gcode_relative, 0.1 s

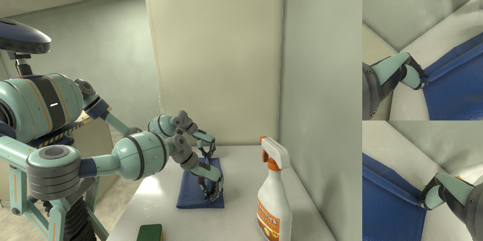R 677 -38 940, -2 0 -100, 100 8 -2, 0, tips 15 36 125, 21 50 126, 5 50 124, -12 48 122. L 651 226 939, 5 -1 -100, -100 -7 -5, 0, tips 15 -36 125, 22 -52 126, 2 -48 125, -13 -49 122. Camera 740 -601 1401, -22 92 -31, 97 19 -12

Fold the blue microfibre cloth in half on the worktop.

T1 G91 G1 X0.1 Y0.1 Z2.7 A0.0 B0.0 C0.0 S31.6
T1 M100 (thumb) -0.6 -15.9 2.3
T1 M100 (index) -0.3 11.7 0.2
T1 M100 (middle) 0.3 9.6 -0.1
T1 M100 (ring) -0.1 9.3 -0.3
T2 G91 G1 X0.1 Y0.4 Z2.1 A0.0 B0.0 C0.0 S29.3
T2 M100 (thumb) -0.5 15.8 2.4
T2 M100 (index) -0.1 -12.2 0.6
T2 M100 (middle) 0.1 -11.0 0.5
T2 M100 (ring) 0.5 -7.6 -0.4
